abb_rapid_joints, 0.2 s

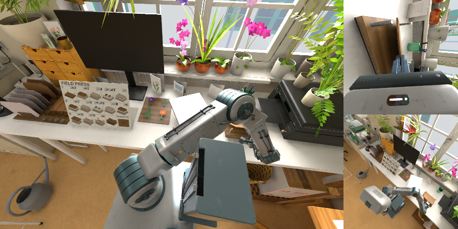R joints 136 65 -31 91 111 79 -52, -440 -412 92, 4 -90 -44, 2 -44 90, 3. Torso joints 505. Base. Head -80 53. Camera -64 77 773, 10 -60 -79, -99 -17 0
MoveAbsJ [136.1,65.4,-31.2,90.6,111.2,78.6,-52.1], vmax, fine, tool0;
g_MoveTo 3.0;
Set_torso [504.8];
Set_base [0.0,0.0,0.0];
Set_head [-80.2,52.7];

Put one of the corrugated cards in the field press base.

MoveAbsJ [135.9,65.4,-31.1,90.5,111.3,78.4,-52.0], vmax, fine, tool0;
g_MoveTo 40.0;
